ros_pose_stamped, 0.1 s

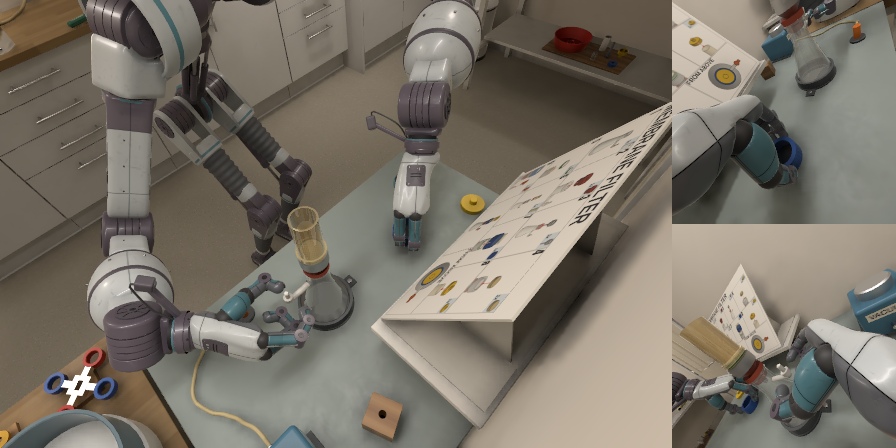R 608 -472 958, 25 93 -26, 97 -26 1, 28, tips 24 24 133, 25 91 135, 8 54 92. L 688 -199 871, 0 0 -100, -40 92 0, 51, tips 22 -22 153, 30 -93 154, 5 -94 154. Camera 848 -641 1525, -37 47 -80, 86 51 -9
right_pose: {position: {x: 0.6077, y: -0.4725, z: 0.9576}, orientation: {x: -0.629, y: -0.484, z: -0.484, w: 0.368}}
right_gripper: {position: 0.0280}
right_thumb: {thumb_x: 0.0238, thumb_y: 0.0244, thumb_z: 0.1334}
right_index: {index_x: 0.0246, index_y: 0.0914, index_z: 0.1349}
right_middle: {middle_x: 0.0084, middle_y: 0.0541, middle_z: 0.0925}
left_pose: {position: {x: 0.6879, y: -0.1989, z: 0.8713}, orientation: {x: -0.206, y: 0.979, z: 0.000, w: 0.002}}
left_gripper: {position: 0.0514}
left_thumb: {thumb_x: 0.0217, thumb_y: -0.0221, thumb_z: 0.1530}
left_index: {index_x: 0.0304, index_y: -0.0934, index_z: 0.1542}
left_middle: {middle_x: 0.0052, middle_y: -0.0944, middle_z: 0.1541}

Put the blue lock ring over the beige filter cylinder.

right_gripper: {position: 0.0286}
right_thumb: {thumb_x: 0.0238, thumb_y: 0.0241, thumb_z: 0.1335}
right_index: {index_x: 0.0245, index_y: 0.0914, index_z: 0.1348}
right_middle: {middle_x: 0.0084, middle_y: 0.0542, middle_z: 0.0926}
left_pose: {position: {x: 0.6879, y: -0.1989, z: 0.8714}, orientation: {x: -0.206, y: 0.979, z: 0.000, w: 0.002}}
left_gripper: {position: 0.0369}
left_thumb: {thumb_x: 0.0227, thumb_y: -0.0391, thumb_z: 0.1501}
left_index: {index_x: 0.0300, index_y: -0.0821, index_z: 0.1525}
left_middle: {middle_x: 0.0055, middle_y: -0.0874, middle_z: 0.1524}
